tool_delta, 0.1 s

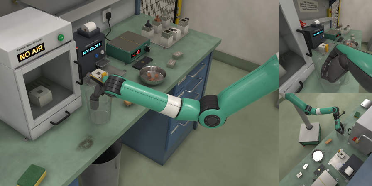R -166 850 1060, -53 83 17, 30 0 95, 12, tips 23 35 153, 24 79 154, 9 56 79. Camera 973, 2 61 79, 100 -4 0

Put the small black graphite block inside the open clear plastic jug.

R500500502500500500488t502516495i502484495m500500500
